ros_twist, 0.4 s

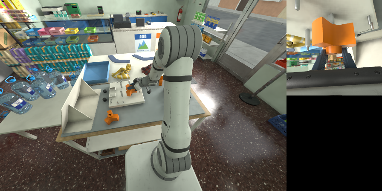R 586 135 148, 46 68 -57, -83 56 0, 37. Base. Camera 1 136 678, 66 -12 -74, -18 -98 0

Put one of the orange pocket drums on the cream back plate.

twist: {linear: {x: 0.001, y: -0.001, z: -0.078}, angular: {x: 0.00, y: 0.00, z: 0.00}}
gripper: {position: 0.023}
cmd_vel: {linear: {x: 0.000, y: 0.000}, angular: {z: 0.000}}
